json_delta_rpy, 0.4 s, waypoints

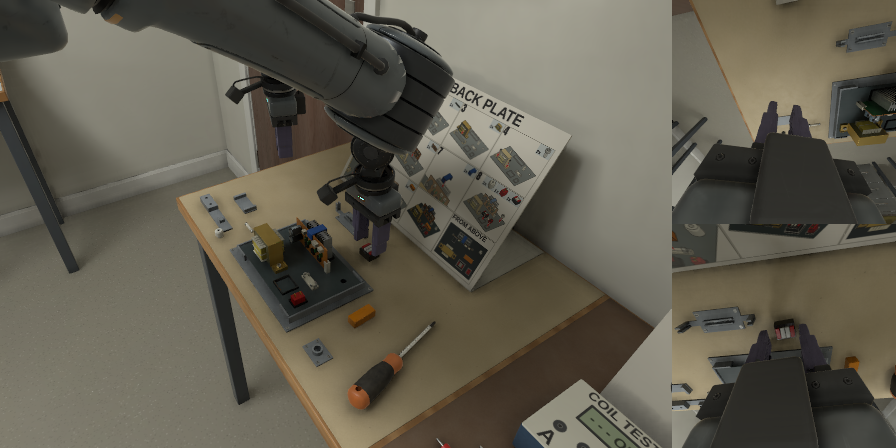R 475 -41 36, 0 0 -100, 5 -100 0, 42. L 441 214 118, 0 -1 -100, -36 -93 1, 20. Base. Camera 47 -577 630, 43 65 -63, 84 -55 0

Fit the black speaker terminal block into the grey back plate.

{"right": {"position": {"x": -0.3, "y": -2.2, "z": -15.3}}, "left": {"position": {"x": -0.1, "y": 0.0, "z": 0.0}}, "base": {"forward": 0.0, "left": 0.1, "turn_left": 0.0}}
